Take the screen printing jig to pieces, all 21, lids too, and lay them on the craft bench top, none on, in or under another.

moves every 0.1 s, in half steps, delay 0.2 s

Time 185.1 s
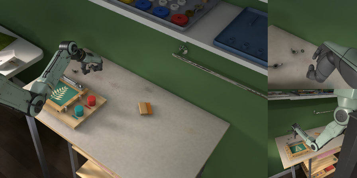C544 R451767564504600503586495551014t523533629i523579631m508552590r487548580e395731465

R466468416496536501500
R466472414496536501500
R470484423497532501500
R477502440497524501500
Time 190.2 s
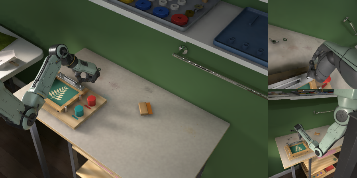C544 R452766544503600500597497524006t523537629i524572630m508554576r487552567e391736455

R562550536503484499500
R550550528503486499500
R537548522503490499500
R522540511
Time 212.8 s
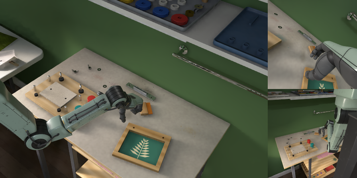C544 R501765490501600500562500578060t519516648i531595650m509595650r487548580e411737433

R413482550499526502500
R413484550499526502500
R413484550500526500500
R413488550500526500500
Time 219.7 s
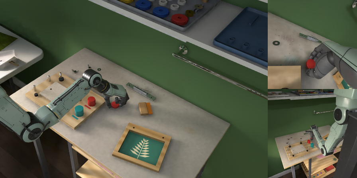C544 R487780519500600499592500539039t519524649i531581650m508583650r487550571e401738443

R494478500t500494500i500508500m500507500r500499503
R485460500t500492500i500511500m500510500r500499506
R463446497m500508500r500499506
R439440495500498500500t501498500r500499505
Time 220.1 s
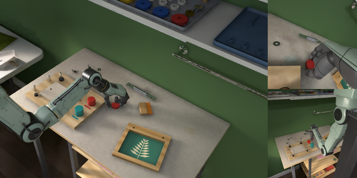C544 R486778519500600499592500539046t519521649i531586650m508587650r487550571e401738443

R423440492t501501500
R416446492r500500502
R416460494t500501500
R422476496r500500501
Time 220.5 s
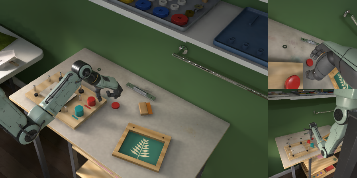C544 R474765518501600500592499539059t519516649i531594650m508594650r487548578e396739440

R444502497
R470524497
R485526500
R496518501
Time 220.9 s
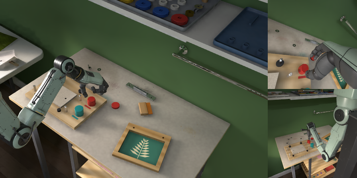C544 R458760517501600500592499539058t520517649i531595650m508595650r487548579e389741436

R500510500
R500506500
hold
hold
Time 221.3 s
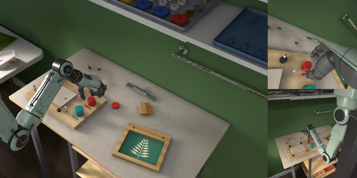C544 R456764517500600500592500539058t520517649i531595650m508595650r487548579e388741434

hold
R499518502t500504500i500495500m500496500
R499538502t500505500i500494500m500495500
R499538502t500505500i500494500m500495500
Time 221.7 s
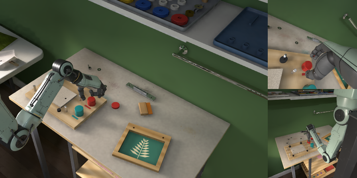C544 R456764517500600500592500539058t520517649i531594650m508594650r487548579e388741434

R499530502t500504500i500493499m500495500
R500520500t500504500i500493499m500495500
R498512499t500504500i500494500m500495500
R500504500t500504500i500496500m500495500
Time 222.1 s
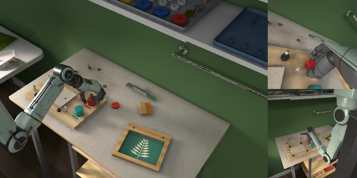C544 R456773517500600499592500539042t520524649i531584650m508587650r487548580e386742432

R500502500t500504500i500499500m500495500
Rt499500500i499501500m500495500
Rt500504499i499497499m500498499
Rt501511498i499493499m500496498r500501497
Rt501516496i499491498m499493497r500500496
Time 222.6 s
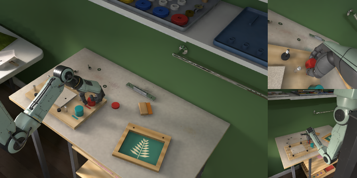C544 R456773517500600500592500539037t520526649i531582650m508582650r487548580e386742432

R498494499t501513498i499494499m499494498
R500488500t501513498i499493499m500494498r500500497
R501478498t501514497i499492498m500493498r500500497
R501472498r500500497
R500472500r500501497
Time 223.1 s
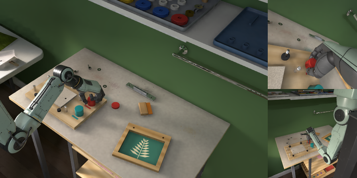C544 R456772517500600500592500539035t520528649i531581650m508582650r487548575e386742432

R499472502t501515497i499492498m500493498r500501497
R500484500r500501497
Rt501517496i499491498m500492497r500501497
Rt501518496
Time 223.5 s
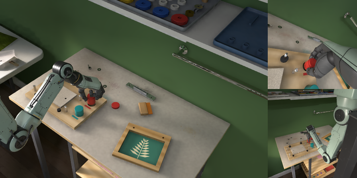C544 R456766517500600500592500539034t520528649i531581650m508582650r487549571e387742434

R500498500r499501498
R503498499t501516497r499501499
R515494492t501513497i499493498m500494498
R533492483t501511498i499494499m500495499r500501500
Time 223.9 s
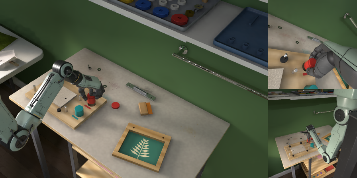C544 R456766517500600500592500539034t520528649i531580650m508582650r487551568e387741434

R554504469t500510498i499495499m500496499
R568518458t500509499
R562528463t500508499
R547530471i500495499m500496499
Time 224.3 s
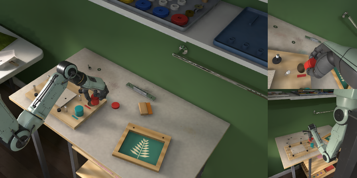C544 R463765513500600499592500539035t520527649i531581650m508582650r486552567e389741434

R526530483i500496499
R511526493501502498500t501508499m500497499
R503518499t501507499
R500510500
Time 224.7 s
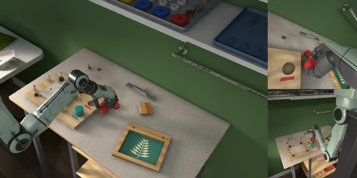C544 R474772506500600500592501539035t519527649i531581650m508582650r486552567e391741432

R500506500
Rr500499501
hold
hold
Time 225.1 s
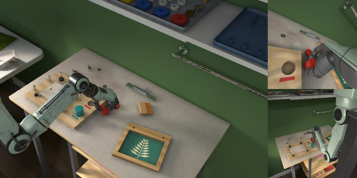C544 R474775506500600500592500539035t520527649i531581650m508582650r486552567e390742431

Rt500504499i500498499m500498499
R498498499t499500500i500499500m500499500r500501499
Rt500499500i500501500m500501500
hold
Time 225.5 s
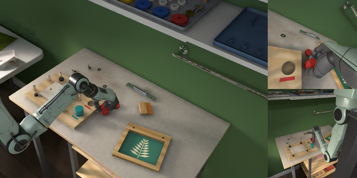C544 R474775506500600500592500539036t519526649i531581650m508582650r486551568e390742431

R500498500t500499500i500502500m500502500
R500494500
R502474501t500496500i500505500m500505500r500499501
R498454499t500493500i500509500m500508500r500498505
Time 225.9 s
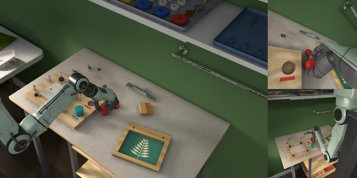C544 R474774506500600500592500539039t519525649i531582650m508584650r486552567e390742431

R479448493t500491500i499512500m500510500r501497508
R454450487t500495500r501497508
R430456482r500499506
R413464477i500501500r500500504
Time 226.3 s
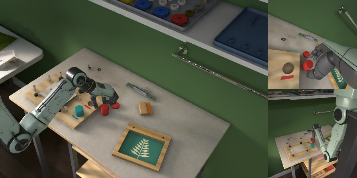C544 R471765505501600500592499539058t519517649i531594650m508593650r487549574e390741432

R405472476
R406480479499498502500
R426500483r500500501
R451518489
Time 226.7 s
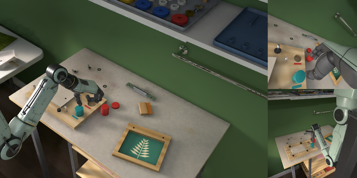C544 R452757501501600500592498539060t519516649i531596650m508595650r487548579e382743425

R476522497
R494518500
R499512502
R499506502
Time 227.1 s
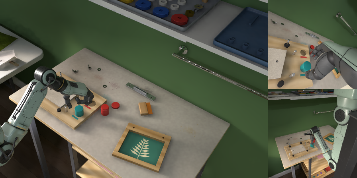C544 R442760499501600500592499539060t519516649i531596650m508595650r487548580e377743417

hold
hold
R499516497t500502500i500498500m500498500
R499530497t500505500i500495500m500494500
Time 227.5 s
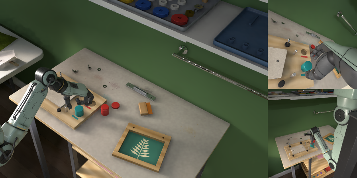C544 R442761499500600500592500539060t519516649i531596650m508595650r487548580e377743417

R501530498t500505500i500495500
R502522501500500500500t500505500i500495500m500494500
R500516500t500505500i500494500m500494500
R500508500t500505500i500495500m500494500
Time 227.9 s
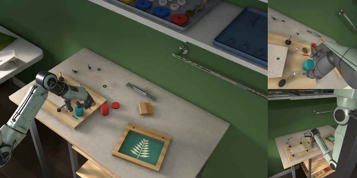C544 R442767499500600500592500539051t519520649i531591650m508590650r487548580e375743415

R500504500t500505500i500494500m500494500
Rt500505500i500494500m500494500
Rt500501500i500494500m500499500
Rt500505499i500498500m500497499
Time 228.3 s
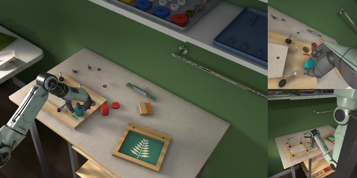C544 R442768499500600500592500539038t519526649i531583650m508583651r487548580e375743414

Rt501515497i499494498m499493497r500500497
Rt502523494i499490497m499489496r500500496
R500498500498500506500t502518496i499492498m500491497
R501496503494500511500t502518496i499491498m500490497r500500496
R503496503493500515500t501519496i499490498
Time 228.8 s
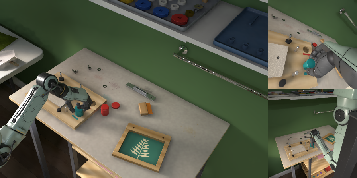C544 R442769499500600500592501540035t519528649i531582650m508582650r487548577e375743414

R503496503493500517500t502521494i498489497m500489496r500500497
R503496503493500517500t502523494i498488497m500488496r500501497
R504496501493500517500r500501497
R504496501493500515500t502524494r500501497
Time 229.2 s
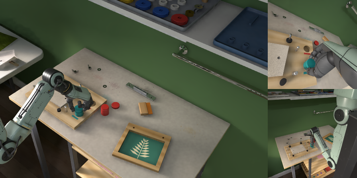C544 R442768499489599495591513539034t519528649i531582650m508581650r487549573e379743420

R503496503494500513500r500501497
R502496501t502525494i498488497
R500492500501500498500t502525493r500501498
R496486499505500491500
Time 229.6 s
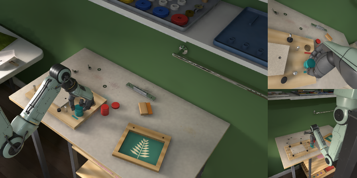C544 R443767499478597490589524538034t519528649i531582650m508581650r487550569e384742427

R495482496506500487500
R497478497506500487500
R498478499505500485500
R498482499504500487500
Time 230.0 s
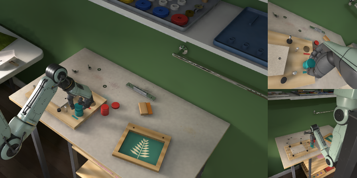C544 R443764499485599493591516539034t519528649i531582650m508581650r487551567e382743425

R498484499505500491500
hold
hold
hold
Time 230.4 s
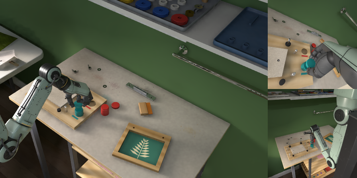C544 R442760499494600497592507539034t519528649i531582650m508581650r487551567e380743422

hold
R514502515501500498500t502522494i499489497m499489496r499501500
R532504531t502517496i499491498m500491498
R550510547501500498500t501514497i499493498m500493498
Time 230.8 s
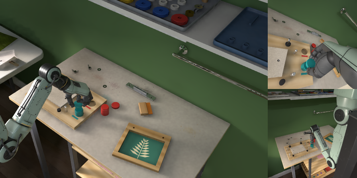C544 R443760499494600497592507539034t519528649i531582650m508581650r487551567e380743422

R564516562501500496500t501512498i499494499m500494499
R567518565t501510498i499495499m500495498
R566518563503502497500t501509498
R566522565504502495500t501508499i499496499m500496499
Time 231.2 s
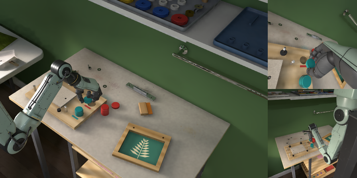C544 R455763511495600497592506540035t519527649i531582650m508581650r486552567e386742431

R567526565t501508499r500500501
R567528567502500494500t501507499m500497499r501499502
R565532567504500495500i499497499
R555536557504500495500r500499502
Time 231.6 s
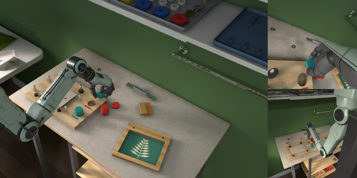C544 R470768525497600498592504539036t519527649i531582650m508581650r486552568e396738444

R545536544t500507499
R528532526r500500502
R511528512503500497500i500497500
R503522503
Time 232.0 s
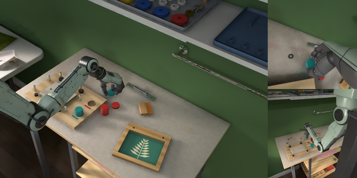C544 R481776537499600499592502539036t520527649i530582650m508581650r486551570e404734453

R500514500r500499501
R500506500
hold
hold
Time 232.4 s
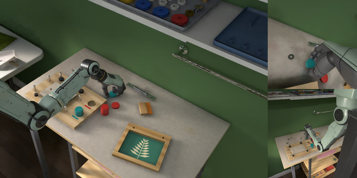C544 R482780538500600500592500539036t519527649i531582650m508581650r486550572e405733454

R498502499t500503500i500498500m500499500
Rt501500500i500499500m500499500
R501500498t500499500i500501500m500501500
hold
Rt500499500i500502500m500501500
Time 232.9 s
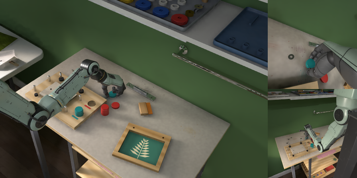C544 R482780538500600500592500539038t520526649i531583650m508582650r486550572e404733454

R500496500t500499500m500502500
R497478497t500495500i500506500m500506500
R492460491t500493500i500509500m500509500r500499504
R471454472t500493500i500509500m500510500r500499506
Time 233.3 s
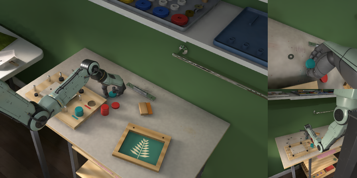C544 R482779537500600500592500539041t520524649i531585650m508584650r486550572e404733454

R450454453t500496500r500499506
R437458440t500499500
R434464437r500500502
R433470435
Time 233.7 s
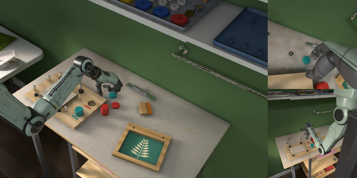C544 R474769530501600501592499539058t519517649i531594650m508595650r487548578e400736449

R435472433
R433476433
R431482432
R431488432
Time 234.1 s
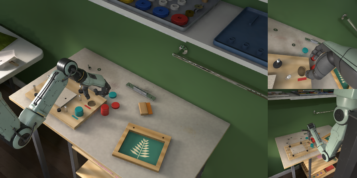C544 R460762515501600501592499539058t519517649i531595650m508595650r486548579e390741436

R436494438
R454508454
R473520473
R487522488
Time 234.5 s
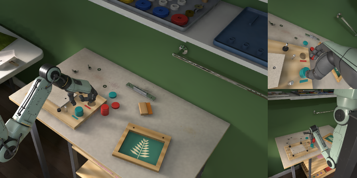C544 R445759501501600501592499539058t519517649i531595650m508595650r486548579e380743422

R495516496
R498510499
hold
hold
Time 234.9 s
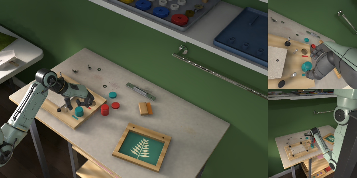C544 R442763499500600500592500539058t519517649i531595650m508595650r486548579e376743416

hold
R502520501t500504500i500496500m500496500
R503538499t500506500i500494500m500494500
R499540497i500494500m500494500
R496532499t500505500i500493500m500494500
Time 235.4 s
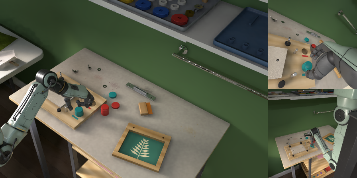C544 R443765499500600500592500539057t519518649i531594650m508594650r486548579e376743416

R498522499t500505500i500493500m500494500
R500512500t500505500i500493500m500494500
Rt500505500i500493500m500494500
R500502500t500501499i500498499m500494499
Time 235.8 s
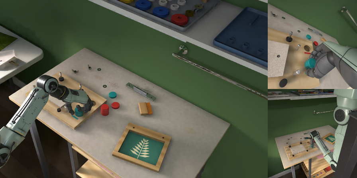C544 R442773499500600500592500539041t520525649i531585650m508586650r486548579e374743413

Rt500505499i499496499m500498499
Rt501512497i499493498m500496498r500500498
Rt501519496i499490498m500493497r500500496
Rt501517497i499491498
R500494500r500500497
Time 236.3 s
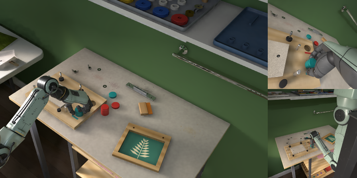C544 R442773499500600500592500539035t519527649i531581650m508582650r486549579e374743413

R500488500r500500497
R500480500r500500497
R499472502r500501497
R500470500r500501497
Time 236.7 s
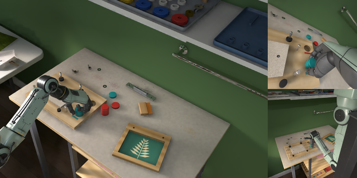C544 R442772499500600500592500539034t519528649i531581650m508582650r487549574e374743413

R501476498t502518496i498490498r500501497
R503488499i498489497m499492497r500501497
R502496501
Rr500501498
